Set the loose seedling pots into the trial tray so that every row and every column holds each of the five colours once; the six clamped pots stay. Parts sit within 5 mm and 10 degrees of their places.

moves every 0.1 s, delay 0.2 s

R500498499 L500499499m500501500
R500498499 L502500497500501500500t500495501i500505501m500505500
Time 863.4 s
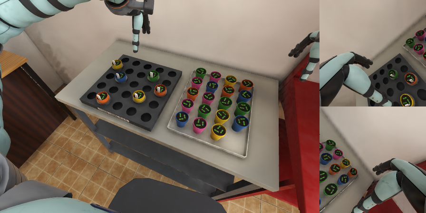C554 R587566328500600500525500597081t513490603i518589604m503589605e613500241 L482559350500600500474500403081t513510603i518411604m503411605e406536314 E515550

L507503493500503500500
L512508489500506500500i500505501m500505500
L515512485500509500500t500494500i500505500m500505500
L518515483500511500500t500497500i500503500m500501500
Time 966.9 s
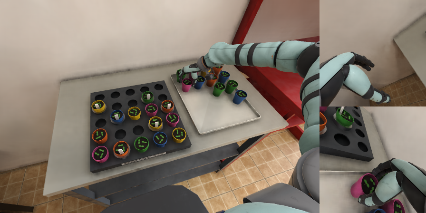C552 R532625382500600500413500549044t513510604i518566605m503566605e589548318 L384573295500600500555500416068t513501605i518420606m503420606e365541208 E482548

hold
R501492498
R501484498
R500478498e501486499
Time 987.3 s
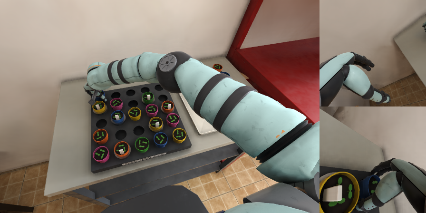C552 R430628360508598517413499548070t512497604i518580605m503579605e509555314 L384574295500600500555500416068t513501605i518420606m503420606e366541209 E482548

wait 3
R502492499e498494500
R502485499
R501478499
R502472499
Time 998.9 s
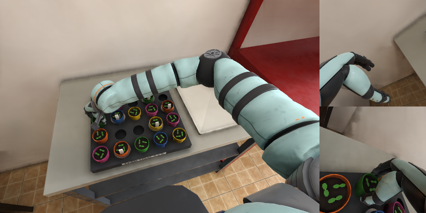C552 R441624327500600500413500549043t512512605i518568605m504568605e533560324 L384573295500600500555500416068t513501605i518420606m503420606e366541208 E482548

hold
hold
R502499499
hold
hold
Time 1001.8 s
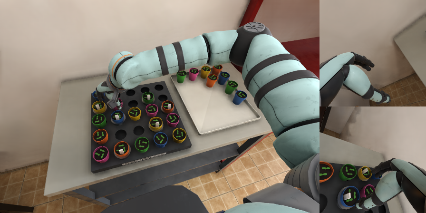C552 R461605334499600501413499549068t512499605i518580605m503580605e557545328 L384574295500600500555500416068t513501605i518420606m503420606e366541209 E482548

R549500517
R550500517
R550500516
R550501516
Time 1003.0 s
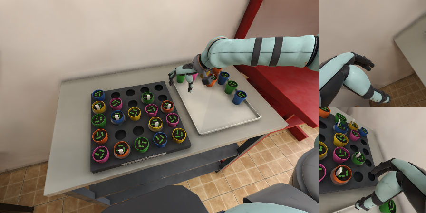C552 R525605358499600500413499549068t512499605i518580605m503580605e605540306 L384574295500600500555500416068t513501605i518420606m503420606e365541209 E482548

R548499516
R548500516
R548500517e505499493
R548499517
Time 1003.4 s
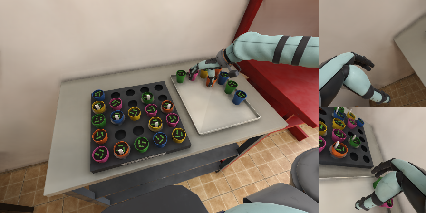C552 R547605365499600500413500549068t512499605i518580605m503580605e611540300 L384574296500600500555500416068t513501605i518420606m503420606e365541209 E482548

R546499516
R544499515
R541501514
R537504513
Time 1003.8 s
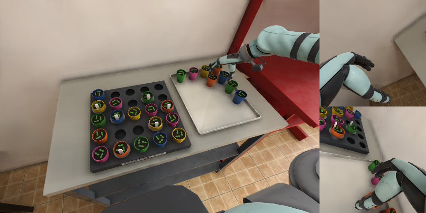C552 R568605373499600500413499549068t512499605i518580605m503580605e612541298 L384573295500600500555500416068t513501605i518420606m503420606e365541208 E482548

R531510511
R526516509e495521507
R518519506
R511522503e495522505
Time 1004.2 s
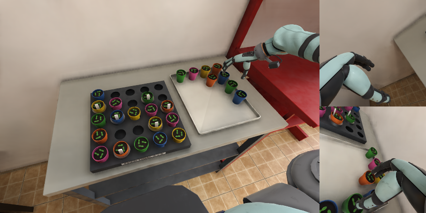C552 R583609379499600500412499548068t512499605i518580605m503580605e610548301 L384573295500600500555500416068t513501605i518420606m503420606e365541208 E482548

R504522501
R500519500e497519502
R499515499
R499512499e498515500
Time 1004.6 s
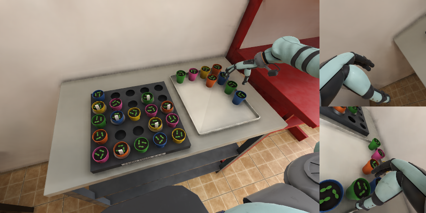C552 R587619381499600500413500548068t512499605i518580605m503580605e608557303 L384574296500600500555500416068t513501605i518420606m503420606e365541209 E482548

R500509499
R500508498
R499503498
hold
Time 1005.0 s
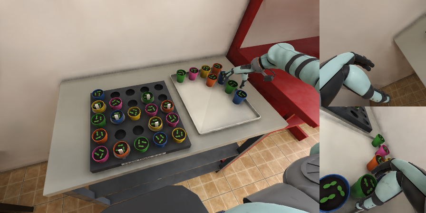C552 R587625381500600500413500549068t512499605i518580605m503580605e608561302 L384573295500600500555500416068t513501605i518420606m503420606e365541208 E482548

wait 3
R499498499
hold
hold
Rt500502500i500498500m500497500
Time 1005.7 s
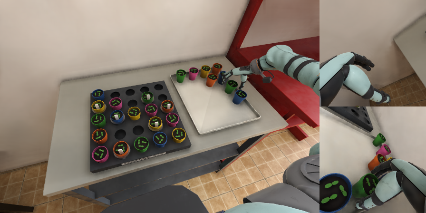C552 R587626381500600500413500549067t512500605i518579605m503579605e608561302 L384573295500600500555500416068t513501605i518420606m503420606e365541208 E482548

Rt500504500i500495500m500495500
Rm500495500
Rt500504500i500496500m500495500
Rt500503500i500495500m500495500
Rt500504500m500495500
Ri500495500m500495500
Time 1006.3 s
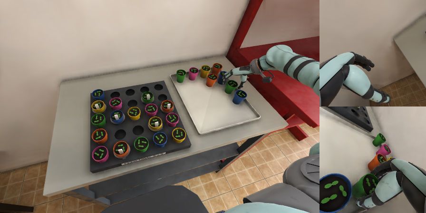C552 R587626381500600500413500549056t513504605i518573605m503573605e608561302 L384573295500600500555500416068t513501605i518420606m503420606e365541208 E482548

Rt500503500i500495500m500495500
Rt500503500i500495500m500495500
Rt500504500i500495500m500495500
Rt500499500i500495500m500499500
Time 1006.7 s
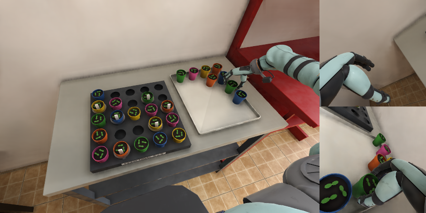C552 R587626381500600500413500549047t513507605i518567605m503567605e608561302 L384573295500600500555500416068t513501605i518420606m503420606e365541208 E482548

Rt500502500i500498500m500499500
Rt500509499i500496499m500498499
Rt501517499i500492499m500495499
Rt501518498i500491499
Rt501518498i500489498m500493499
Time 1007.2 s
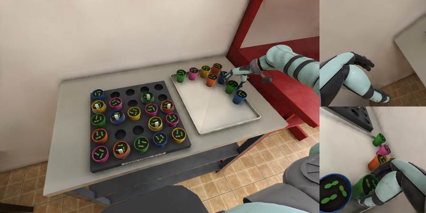C552 R587626381500600500413500549045t513508605i518565605m503566605e608561302 L384573295500600500555500416068t513501605i518420606m503420606e365541208 E482548

Ri499488498m500492499
hold
hold
R500491498e501502498
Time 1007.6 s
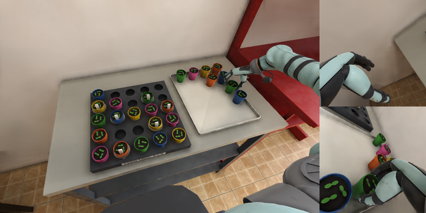C552 R587626381500600500413500549043t513509605i518565605m503565606e608561302 L384573295500600500555500416068t513501605i518420606m503420606e365541208 E482548

R500484498
R500478499
R499473499
R497466498
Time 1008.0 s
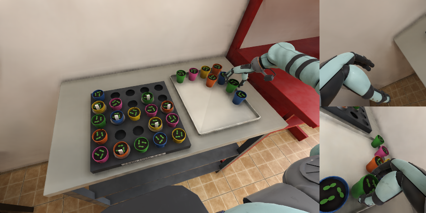C552 R587621381500600500413500549043t513509605i517565605m503565606e609560301 L384574295500600500555500416068t513501605i518420606m503420606e365541208 E482548

R494461496
R484463490
R472467485
R463477480
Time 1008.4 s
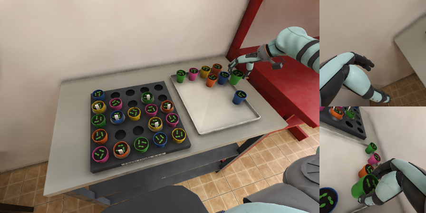C552 R583605379500600500413500549043t513509605i517565605m503565606e612551298 L384574295500600500555500416068t513501605i518420606m503420606e365541208 E482548

R457488477
R456495476
R456499476
R455500475
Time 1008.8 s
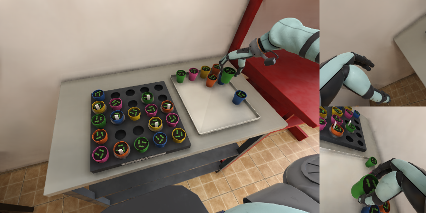C552 R566599370501600501413500549043t513509605i517565605m503565606e615545294 L384574296500600500555500416068t513501605i518420606m503420606e365541209 E482548

R455499475
R456498474
R455497474
R455497476
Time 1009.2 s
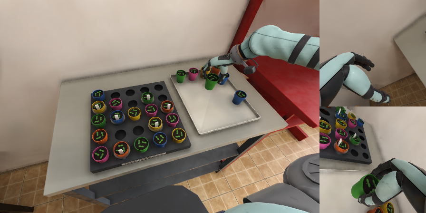C552 R546600359501600500413500549043t513509605i517565605m503565606e614544295 L384574296500600500555500416068t513501605i518420606m503420606e365541209 E482548

R455498477
R455499477
R456499476
R455498476e479509523
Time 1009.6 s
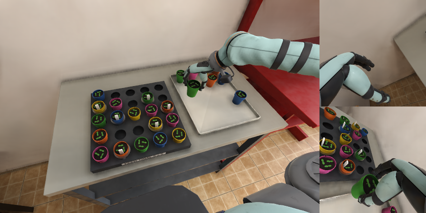C552 R526599349500600500413500549043t513509605i517565605m503565606e610547302 L384574296500600500555500416068t513501605i518420606m503420606e365541209 E482548

R455497476
R455497476
R455497476
R456498475
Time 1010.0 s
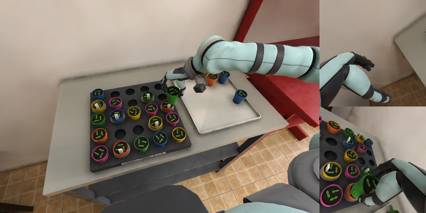C552 R505598338500600500413500549043t513509605i517565605m503565606e598551312 L384573295500600500555500416068t513501605i518420606m503420606e365541208 E482548

R457498475
R458498477
R460499478
R463500479
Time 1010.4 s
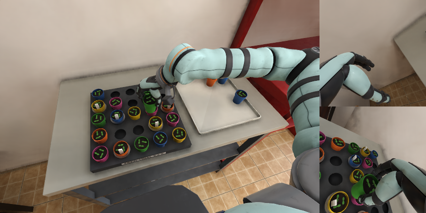C552 R486598327500600500413500549043t513509605i517565605m503565606e581555322 L384573295500600500555500416068t513501605i518420606m503420606e366541208 E482548

R466501480
R470505482
R474510484
R479516488
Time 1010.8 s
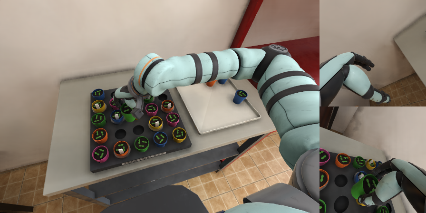C552 R470600319500600500413500549043t513509605i517565605m503565606e563558327 L384573295500600500555500416068t513501605i518420606m503420606e366541208 E482548

R485520491
R491522493t500518497m501493498
R496522496
R499521498
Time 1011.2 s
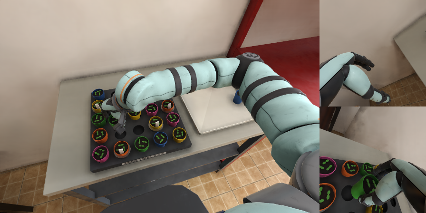C552 R462609314500600500413500549043t513509605i517565605m503565606e554565326 L384573295500600500555500416068t513501605i518420606m503420606e366541208 E482548

R501519500
R501517500
R501514500
R501512500
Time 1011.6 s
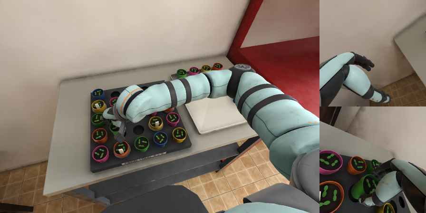C552 R461618314500600500413500549043t512509604i517564605m504565606e554572324 L384573295500600500555500416068t513501605i518420606m503420606e366541208 E482548

R502510499
R502507499
R501504499
R501502499
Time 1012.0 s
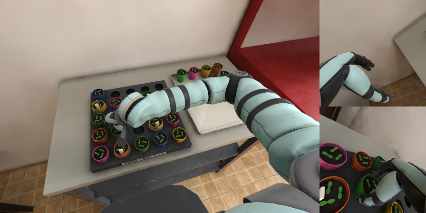C552 R462624314500600500413500549043t512509604i517564605m504565606e554575323 L384573295500600500555500416068t513501605i518420606m503420606e366541208 E482548

hold
hold
hold
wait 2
R502498500
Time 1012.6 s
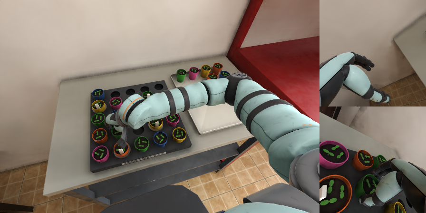C552 R461625314500600500413500549043t512509604i517564605m504565605e554576323 L384573295500600500555500416068t513501605i518420606m503420606e366541208 E482548

hold
R502499499
hold
Rt502518498
Rt502514499i500492499m500494499
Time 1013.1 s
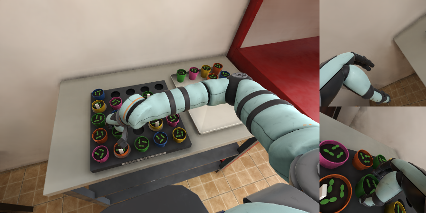C552 R462625314500600500413500549043t512509604i517564605m504565605e555576323 L384573295500600500555500416068t513501605i518420606m503420606e366541208 E482548

Rt500505500i500497500m500498500
Rt499500500i500501500m500501500
Rt499499500i500501500m500501500
Rt500498500i500502500m500502500
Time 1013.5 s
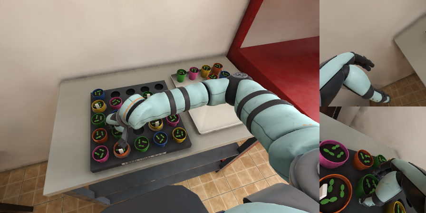C552 R462625314500600500413500549045t512508605i518565606m503565606e555576323 L384573295500600500555500416068t513501605i518420606m503420606e366541208 E482548

Rt500498500i500502500m500503500
Rt500495500i500507500m500507500
Rt500491500i500512500m500512500
Rt501493500i500511500
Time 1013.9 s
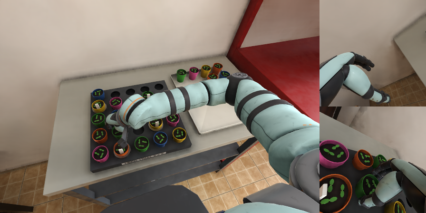C552 R462625314500600500413500549051t512505605i518568606m503569606e555576323 L384573295500600500555500416068t513501605i518420606m503420606e366541208 E482548

Rt501497500
hold
hold
R501492500
R501485500
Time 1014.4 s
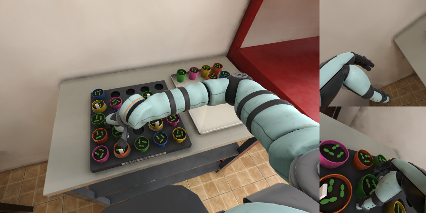C552 R462625314500600500413500549068t513499605i518579606m503579606e555576323 L384573295500600500555500416068t513501605i518420606m503420606e366541208 E482548

R502479500
R503475500
R507471502
R514468505
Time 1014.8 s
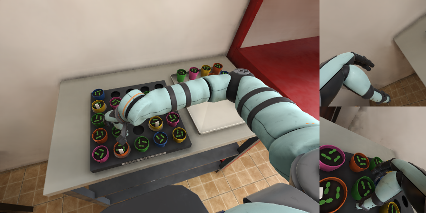C552 R462618315500600500413500549068t513499605i518579606m503579606e555571325 L384573295500600500555500416068t513501605i518420606m503420606e366541208 E482548

R526472510
R537480514
R544488516
R547494516
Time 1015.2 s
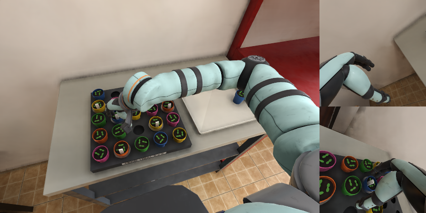C552 R471606318500600500413499549068t513499605i518579606m503579606e567561326 L384573295500600500555500416068t513501605i518420606m503420606e366541208 E482548

R548498516
R548499515
R548500515
R547500516
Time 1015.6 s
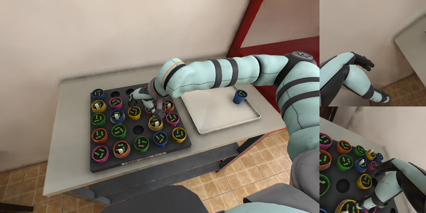C552 R490604326499600500413499549068t513499605i518579606m503579606e588557318 L384573295500600500555500416068t513501605i518420606m503420606e365541208 E482548

R547500516
R548500516
R548499515
R547499514
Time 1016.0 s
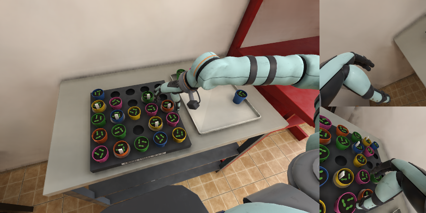C552 R511604333500600500413499549068t513499605i518579606m503579606e606549306 L384573295500600500555500416068t513501605i518420606m503420606e365541208 E482548

R547500515
R548500515
R548499516
R547498517
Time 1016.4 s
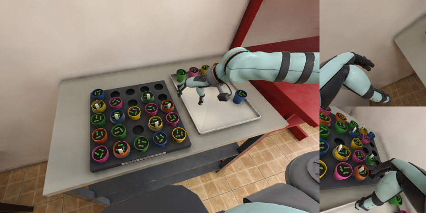C552 R533604341499600500413499549068t513499605i518579606m503579606e615540293 L384573295500600500555500416068t513501605i518420606m503420606e365541208 E482548

R546499517
R546500517
R547499517
R547499517
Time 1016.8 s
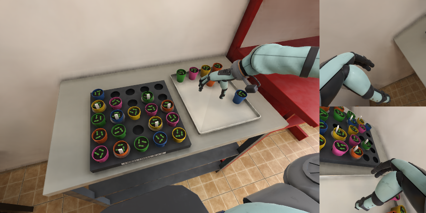C552 R553604349499600500413499549068t513499605i518579606m503579606e619535286 L384573295500600500555500416068t513501605i518420606m503420606e365541209 E482548

R546499516
R543499514
R539501513
R535505512
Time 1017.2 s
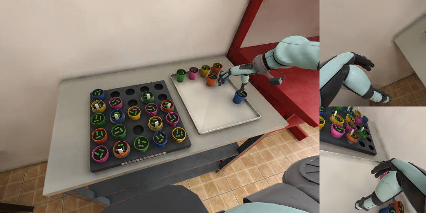C552 R574604357499600500413499549068t513499605i518579606m503579606e619535284 L384573295500600500555500416068t513501605i518420606m503420606e365541208 E482548

R529511510
R523516508
R516520505
R510522503
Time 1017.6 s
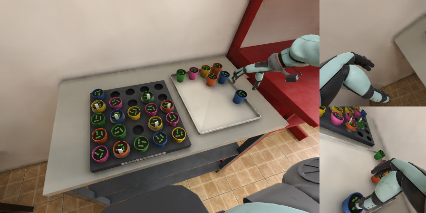C552 R589608362499600500413499548068t513499605i518579606m503579606e619540286 L384573295500600500555500416068t513501605i518420606m503420606e365541208 E482548

R505521501
R501519499
R499515498
R499512499
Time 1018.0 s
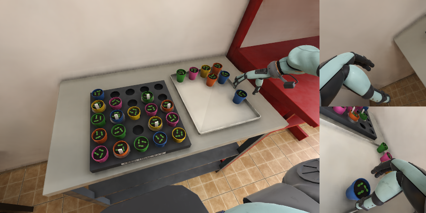C552 R593619364500600500413500549068t513499605i518579606m503579606e619547289 L384573295500600500555500416068t513501605i518420606m503420606e365541208 E482548

R500509499e500511500
R500506498
R500502498
hold
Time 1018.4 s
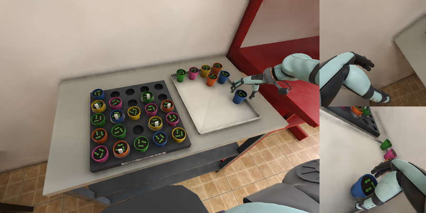C552 R593624364500600500413500549068t513499605i518579606m503579606e619550289 L384573295500600500555500416068t513501605i518420606m503420606e365541208 E482548

hold
hold
R499498499
R498498499
hold
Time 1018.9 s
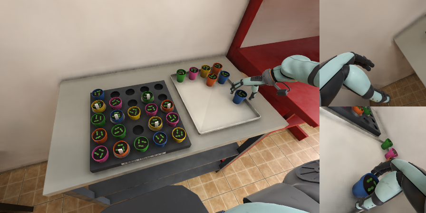C552 R592625364500600500413500549068t513499605i518579606m503579606e619551289 L384573295500600500555500416068t513501605i518420606m503420606e365541208 E482548

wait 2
Rt500504500i500496500m500496500
hold
Rt500504500i500496500m500496500
Rt500504500i500496500m500495500
Rt500504500i500496500m500495500
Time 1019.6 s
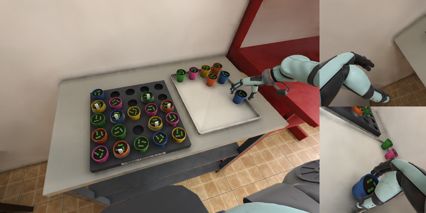C552 R592625364500600500413500549060t513503605i518575606m503576606e619551289 L384573295500600500555500416068t513501605i518420606m503420606e365541208 E482548

Rt500504500i500496500m500495500
Rt500504500i500496500m500495500
Rt500504500i500496500m500495500
Rt500504500i500495500m500494500
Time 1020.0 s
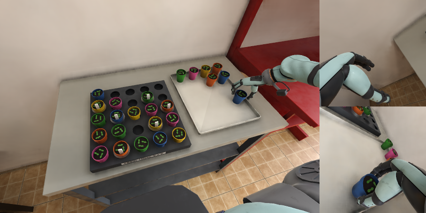C552 R592625364500600500413500549051t513507605i518571606m503570606e619551289 L384573295500600500555500416068t513501605i518420606m503420606e365541208 E482548

Rt500504500i500496500m500494500
Rt500499500i500495500m500500499
Ri500495500
Rt500503500i500498500m500497499
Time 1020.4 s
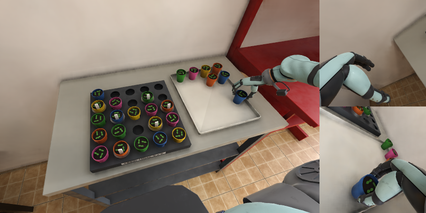C552 R592625364500600500413500549046t513508605i518566606m503566606e619551289 L384573295500600500555500416068t513501605i518420606m503420606e365541208 E482548

Rt500512499i500496499m500494499
Rt501518498i500492498m500493499
Rt501519498i500491498
Ri499490499m500492499
R500495499
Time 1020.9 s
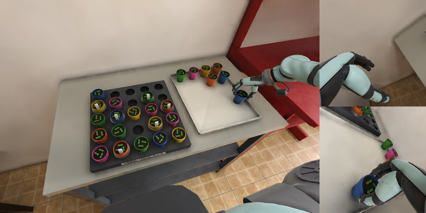C552 R592625364500600500413500549043t513509605i518564605m503565605e619551289 L384573295500600500555500416068t513501605i518420606m503420606e365541208 E482548

R500489499i499490498e501499498
R500482499
R501476498
R498470498
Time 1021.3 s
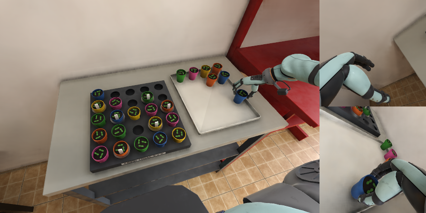C552 R592623364500600500413500549043t513509605i517564605m503565606e619550288 L384574296500600500555500416068t513501605i518420606m503420606e365541209 E482548

R495464498
R486463494
R474464488
R465471485
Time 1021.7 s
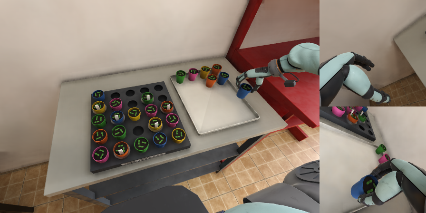C552 R590610364500600500413500549043t513509605i517564605m503565606e620541286 L384574296500600500555500416068t513501605i518420606m503420606e365542209 E482548

R458482483
R454491482
R452496482
R451498482t500518497m501492498
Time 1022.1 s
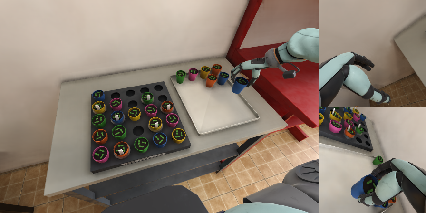C552 R574600357501600500413500549043t513509605i517564605m503565606e620534283 L384574296500600500555500416068t513501605i518420606m503420606e365542209 E482548

R451499481
R452499480
R453499481
R454499481
